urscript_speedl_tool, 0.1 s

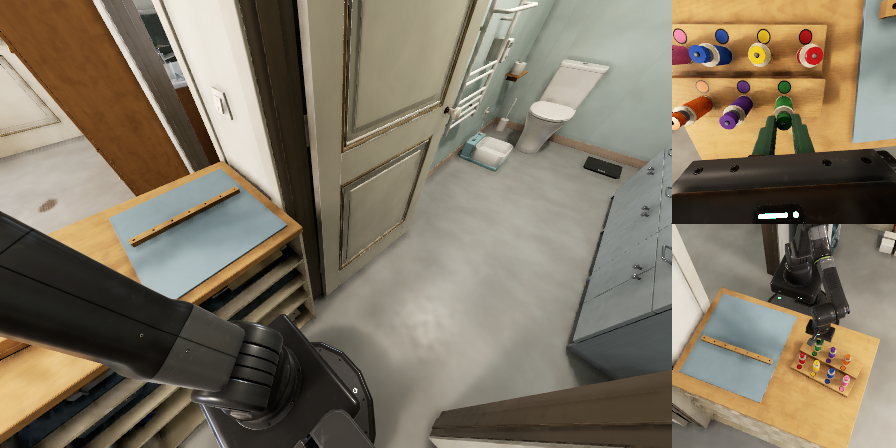R -656 445 209, 0 100 0, 74 0 67, 19. Base. Head -45 48. Camera 576, 0 74 67, 100 0 0

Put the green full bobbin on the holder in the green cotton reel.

speedl(in_tool([0.000, -0.002, 0.007, 0.00, 0.00, 0.00]), a=5)
rq_move(173)
set_base([0.000, 0.000, 0.00])
set_head([0.00, 0.00])
